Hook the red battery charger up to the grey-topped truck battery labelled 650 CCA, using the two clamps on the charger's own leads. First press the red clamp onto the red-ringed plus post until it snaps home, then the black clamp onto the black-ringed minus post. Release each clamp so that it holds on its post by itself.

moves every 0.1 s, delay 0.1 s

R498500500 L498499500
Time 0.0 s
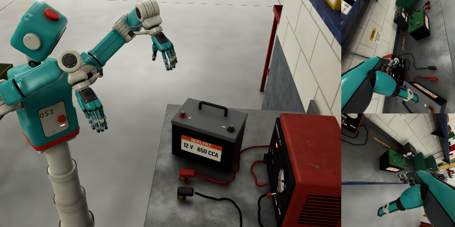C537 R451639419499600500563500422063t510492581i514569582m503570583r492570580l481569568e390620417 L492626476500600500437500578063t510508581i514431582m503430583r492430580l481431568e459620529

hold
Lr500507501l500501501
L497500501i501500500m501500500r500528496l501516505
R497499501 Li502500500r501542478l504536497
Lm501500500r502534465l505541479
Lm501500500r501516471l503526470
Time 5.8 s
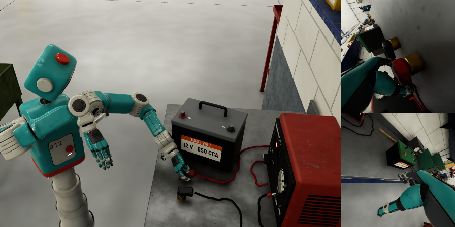C537 R450672419499600500563500422063t510492581i514569582m503570583r492570580l481569568e391654416 L518743468579561492510500599044t510494583i515440584m504440583r493473543l486474539e464705530

hold
hold
Lr500500501
hold
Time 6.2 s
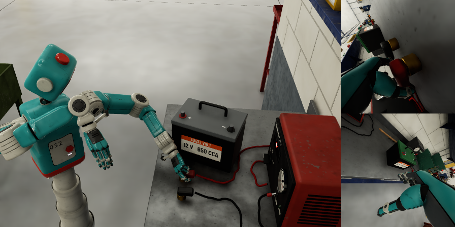C537 R450672419499600500563500422063t510492581i514569582m503570583r492570580l481569568e391654416 L517744468578561492510500600049t510498582i515439583m504439583r493474543l486474539e464706530

L497498502
hold
hold
Lt500497500i500502500m500502500
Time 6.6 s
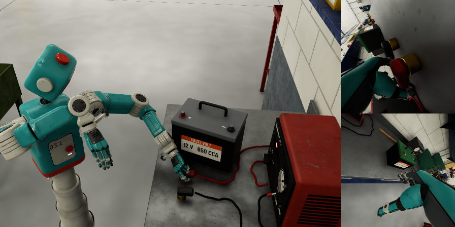C537 R450672419499600500563500422063t510492581i514569582m503570583r492570580l481569568e391654416 L517743468578561492510500600050t510499582i515439583m504439583r493474544l486474539e463705531

Lt500495500i500505500m500505500
Lt500495500
Lt500495500i500505500m500505500
Lt500495500i500505500m500505500
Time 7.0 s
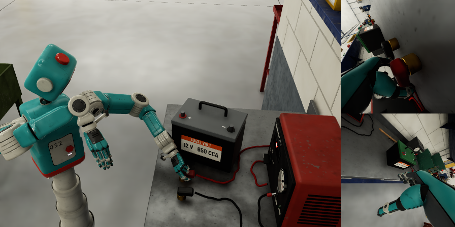C537 R450672419499600500563500422063t510492581i514569582m503570583r492570580l481569568e391654416 L517743468578561492510500600040t510494582i515444583m504444583r493474544l486474539e463705531

Lt500495500i500505500m500505500
Lt500496500i500505500m500505500
Lt500496500i500505500m500505500
Lt500496500i500505500m500505500
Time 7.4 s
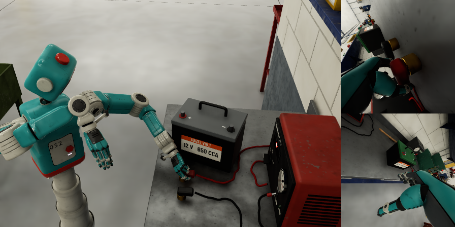C537 R450672419499600500563500422063t510492581i514569582m503570583r492570580l481569568e391654416 L517744468578561492510500600029t510489582i515450583m504450583r493474544l486474539e463705531

Lt500496500i500505500m500505500
L497499501t500493499m500504499r500500499
Lt502480495i499508498m500509497r500500498l500500499
Lt503469488i499514496m499514494l500500498
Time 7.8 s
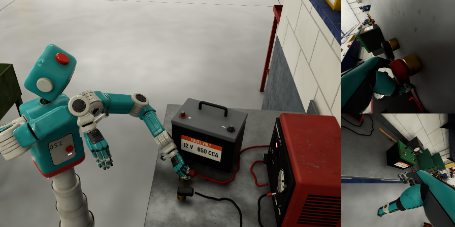C537 R450673419499600500563500422063t510492581i514569582m503570583r492570580l481569568e391654416 L517744468578561492510500600027t510489582i516452583m504452583r493474544l486474539e463705531

Lt504469487i499515495m499514494r500500498
Lt504468486i498517495m499517493r500500498
Li498517494l501500498
Lr500500498
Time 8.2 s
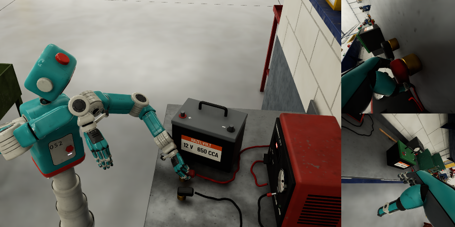C537 R450672419499600500563500422063t510492581i514569582m503570583r492570580l481569568e391654416 L517744468578562492510500600024t510487582i515452583m504452583r493474541l486474537e463705531

L498498500
L498490502
L498478505m500516493r500500498l500500499
L498465507500498499500
